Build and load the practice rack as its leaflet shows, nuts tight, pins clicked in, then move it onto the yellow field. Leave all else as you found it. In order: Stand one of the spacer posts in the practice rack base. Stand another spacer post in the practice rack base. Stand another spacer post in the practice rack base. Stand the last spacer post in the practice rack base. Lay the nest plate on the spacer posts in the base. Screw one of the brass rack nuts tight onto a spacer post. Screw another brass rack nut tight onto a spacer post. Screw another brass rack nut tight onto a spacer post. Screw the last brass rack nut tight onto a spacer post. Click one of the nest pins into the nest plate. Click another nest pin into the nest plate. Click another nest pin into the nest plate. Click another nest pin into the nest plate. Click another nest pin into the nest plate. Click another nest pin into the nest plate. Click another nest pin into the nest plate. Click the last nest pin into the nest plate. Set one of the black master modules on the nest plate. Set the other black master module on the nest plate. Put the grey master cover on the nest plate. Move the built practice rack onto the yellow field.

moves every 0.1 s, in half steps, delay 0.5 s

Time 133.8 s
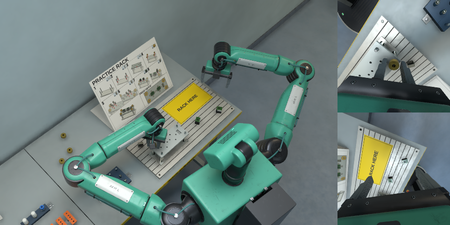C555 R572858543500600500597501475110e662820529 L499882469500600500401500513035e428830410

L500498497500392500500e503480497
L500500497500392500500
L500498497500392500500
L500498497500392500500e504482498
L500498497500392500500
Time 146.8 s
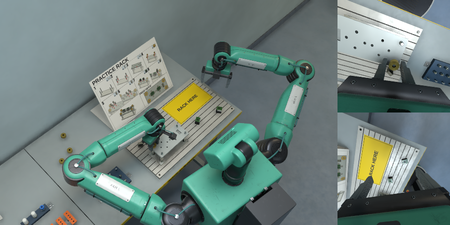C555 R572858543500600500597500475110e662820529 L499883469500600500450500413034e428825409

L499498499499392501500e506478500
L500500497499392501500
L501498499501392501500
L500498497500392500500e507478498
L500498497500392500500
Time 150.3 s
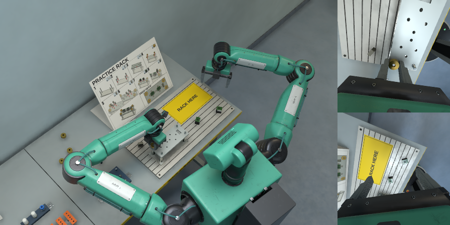C555 R572858543500600500597500475110e662820529 L499883469499600500567500425025e429819408

L504500496499604499500e499516504
L504500496500604497500
L504500496500602497500
L504500496500594500500
L504500496500586500500e499512504
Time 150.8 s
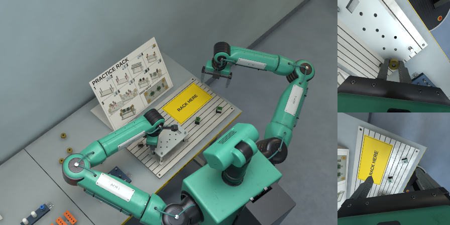C555 R572858543500600500597500475110e662820529 L499883469500600500476500403025e428824408

L501500496499578499500
L501500496499568499500
L501500499501558499500
L501500499501546499500e500504500
L501500499500528500500
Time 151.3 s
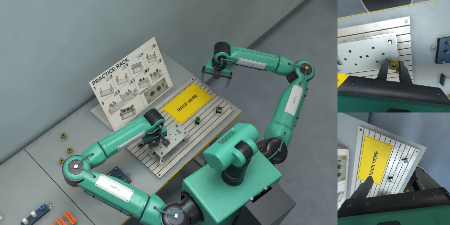C555 R572858543500600500597500475110e662820529 L499883470500600500407500463025e428828409

hold
hold
L503500497501502499515
L503500497501502499511
hold
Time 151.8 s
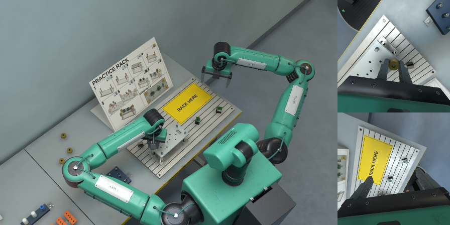C555 R572858543500600500597500475110e662820529 L499883469500600500402500521025e427830409

L500498497500500500500
L499494499
L499476499
L491460498500494500506
L457462499500474500500
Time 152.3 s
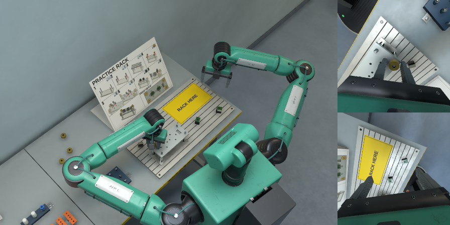C555 R572858543500600500597501475110e662820529 L499883469500600500403500526036e428830410

L421474501501452501500
L400486500500440500500
L394496501500438500500e479500434
L395500502500436500500
L395498502499436501500
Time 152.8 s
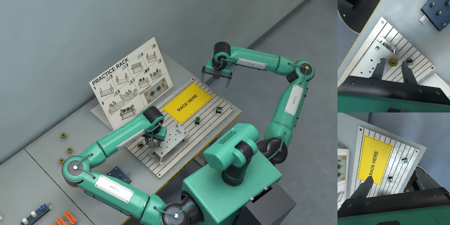C555 R572858543499600500597501475110e662820529 L498878469500600499402500522042e428828409

L394498503499436501500
L394500503501436501500
L395500502501436501500
L395498502499436501500e496500475
L397498503499436501500e498496482
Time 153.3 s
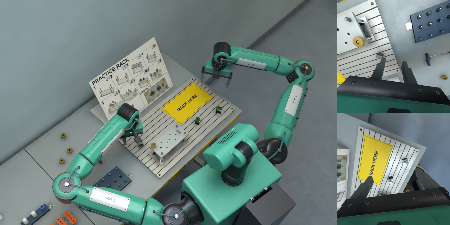C555 R572858543500600500597501475110e662820529 L470875471501600500406501465042e422828392

L397498503500438503500
L395498502500438503500
L395500502501436501500
L397500503501436501500
L400504503499438501500
